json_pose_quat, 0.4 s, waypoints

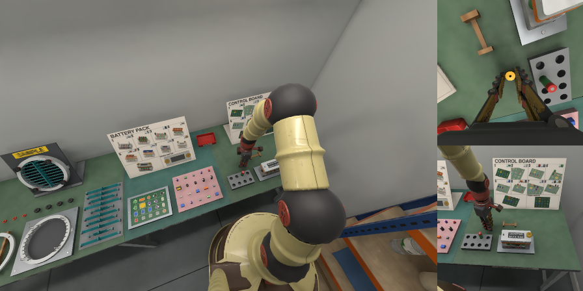R 514 13 34, 0 0 -100, -100 1 0, 23. Base. Camera 49 188 941, 55 -3 -83, -5 -100 0
{"arm": {"position": [0.514, 0.013, 0.034], "rotation": [0.001, 0.703, -0.711, 0.000], "gripper": 0.023}, "base": [0.000, 0.000, 0.000]}

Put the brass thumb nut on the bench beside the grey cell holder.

{"arm": {"position": [0.514, 0.013, 0.024], "rotation": [0.002, 0.703, -0.711, 0.000], "gripper": 0.015}}
